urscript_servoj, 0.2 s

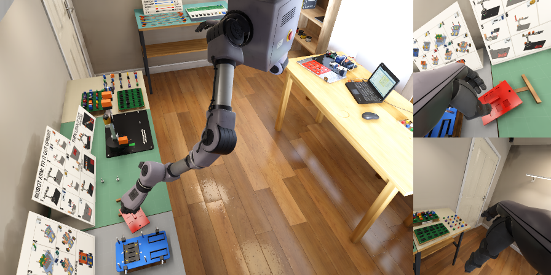R joints -8 14 136 10 -64 29, 473 -277 1247, 43 27 -86, 90 -22 38, 96, tips 15 -12 123, 26 105 124, 5 106 125, -16 106 122, -40 102 103. L joints -38 43 77 -4 -30 106, 200 640 921, 11 -10 -99, -34 -94 5, 33, tips 15 -23 124, 23 -70 125, 5 -71 125, -11 -40 67, -27 -38 59. Torso joints 795. Base. Camera -427 1020 1947, 41 -60 -69, -83 -56 0
servoj([-0.1384, 0.2492, 2.3730, 0.1777, -1.1191, 0.5069]) # right
rq_move(0) # right
set_thumb([0.015, -0.012, 0.123]) # right
set_index([0.026, 0.105, 0.124]) # right
set_middle([0.005, 0.106, 0.125]) # right
set_ring([-0.016, 0.106, 0.122]) # right
set_little([-0.040, 0.102, 0.103]) # right
servoj([-0.6558, 0.7465, 1.3470, -0.0755, -0.5214, 1.8537]) # left
rq_move(168) # left
set_thumb([0.015, -0.023, 0.124]) # left
set_index([0.023, -0.070, 0.125]) # left
set_middle([0.005, -0.071, 0.125]) # left
set_ring([-0.011, -0.040, 0.067]) # left
set_little([-0.027, -0.038, 0.059]) # left
set_torso([0.795])
set_base([0.000, 0.000, 0.0000])

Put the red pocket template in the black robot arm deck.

servoj([-0.6516, 0.7444, 1.3422, -0.0757, -0.5215, 1.8491]) # left
rq_move(169) # left
set_thumb([0.014, -0.023, 0.125]) # left
set_index([0.023, -0.071, 0.125]) # left
set_ring([-0.011, -0.041, 0.066]) # left
set_little([-0.027, -0.038, 0.060]) # left
set_base([0.000, 0.000, -0.0002])
